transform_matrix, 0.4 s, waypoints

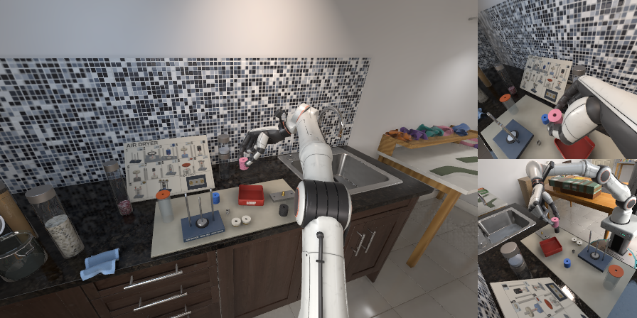R 745 -56 232, -22 60 -77, 94 34 -1, 18, tips 21 40 176, 21 94 178, 9 64 89, -14 61 80, -31 60 72. Camera 31 135 618, 86 -20 -46, -23 -97 0
matrix: -0.257 0.942 -0.218 0.745 0.729 0.337 0.595 -0.056 0.634 -0.006 -0.773 0.232; gripper: 0.018; thumb: 0.021 0.040 0.176; index: 0.021 0.094 0.178; middle: 0.009 0.064 0.089; ring: -0.014 0.061 0.080; little: -0.031 0.060 0.072

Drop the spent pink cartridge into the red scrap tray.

matrix: -0.253 0.944 -0.210 0.766 0.732 0.329 0.597 -0.098 0.633 -0.002 -0.774 0.188; gripper: 0.003; thumb: 0.022 0.051 0.173; index: 0.023 0.082 0.175; middle: 0.009 0.065 0.089; ring: -0.015 0.061 0.080; little: -0.030 0.059 0.072
